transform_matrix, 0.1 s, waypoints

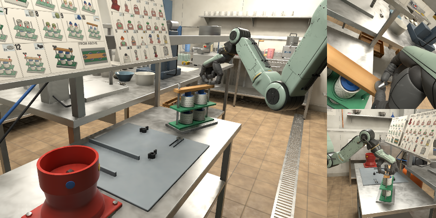R 415 -463 196, 0 0 -100, 74 -67 0, 10, tips 22 35 128, 24 75 131, 8 53 81, -14 50 72. Base. Camera 424 715 442, 17 -93 -31, -98 -19 4
matrix: 0.670 0.742 -0.001 0.415 0.742 -0.670 0.001 -0.463 0.000 -0.002 -1.000 0.196; gripper: 0.010; thumb: 0.022 0.035 0.128; index: 0.024 0.075 0.131; middle: 0.008 0.053 0.081; ring: -0.014 0.050 0.072
base: 0.000 0.000 0.000

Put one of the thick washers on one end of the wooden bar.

matrix: 0.675 0.738 -0.001 0.415 0.738 -0.675 0.001 -0.463 0.000 -0.002 -1.000 0.196; gripper: 0.012; thumb: 0.022 0.033 0.129; index: 0.024 0.077 0.131
base: 0.000 0.000 0.001
